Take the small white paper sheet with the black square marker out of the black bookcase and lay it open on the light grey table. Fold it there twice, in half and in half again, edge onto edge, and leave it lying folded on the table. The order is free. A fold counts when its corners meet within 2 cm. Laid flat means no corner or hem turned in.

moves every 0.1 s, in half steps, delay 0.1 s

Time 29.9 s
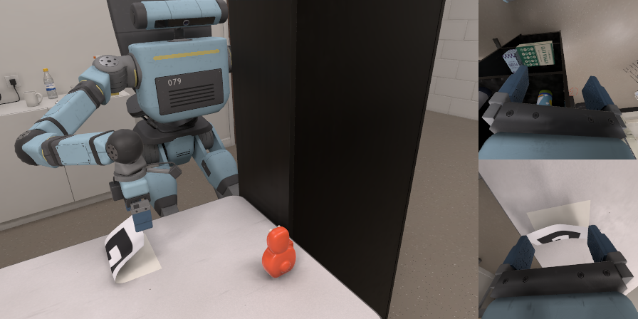C524 R437608417500600499548500412093e353580469 L592536590500600500596500529094e596534680

R457522475502498499460
R441534466500498500460
R436540464499500498470
R447544470
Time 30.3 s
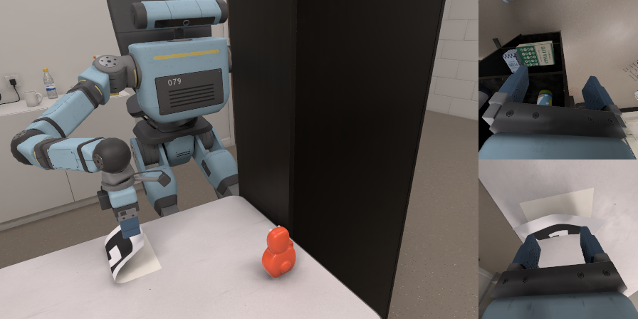C524 R429613413500600500549500413059e348580470 L592536590500600500596500529094e596534680

R463548480500500500500
R481554490
R495556498
R500550500
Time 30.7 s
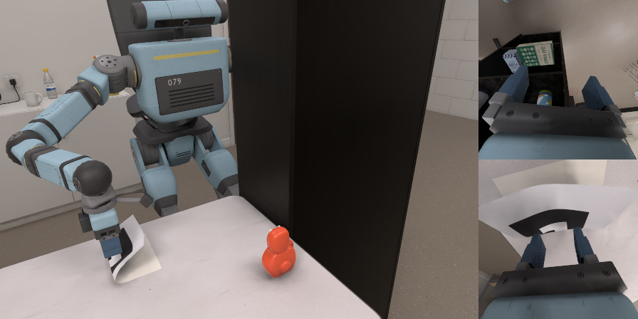C524 R420623408500600500549500413051e344582473 L592536590500600500596500529094e596534680

R500542500
R500530500
R500518500
R500498500
